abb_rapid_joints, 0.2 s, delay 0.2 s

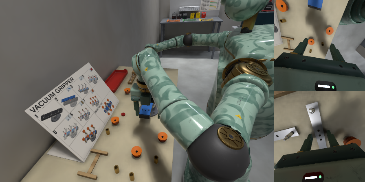R joints 92 31 -94 67 -123 96 -4, 605 -229 15, 1 0 -100, 22 -98 1, 48. L joints 117 82 -92 129 145 -124 13, 362 356 182, 0 -1 -100, -98 -22 0, 74. Torso joints 284. Base. Camera 187 734 566, 41 -72 -55, -89 -46 -7
T_ROB_R: MoveAbsJ [91.9,30.7,-93.7,67.4,-122.8,96.3,-4.4], vmax, fine, tool0;
T_ROB_R: g_MoveTo 48.2;
T_ROB_L: MoveAbsJ [117.0,82.1,-92.1,128.6,145.0,-124.2,13.4], vmax, fine, tool0;
T_ROB_L: g_MoveTo 74.4;
Set_torso [284.2];
Set_base [0.0,0.0,0.0];

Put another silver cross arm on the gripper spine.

T_ROB_R: MoveAbsJ [91.8,30.6,-93.7,67.3,-122.8,96.1,-4.3], vmax, fine, tool0;
T_ROB_R: g_MoveTo 8.2;
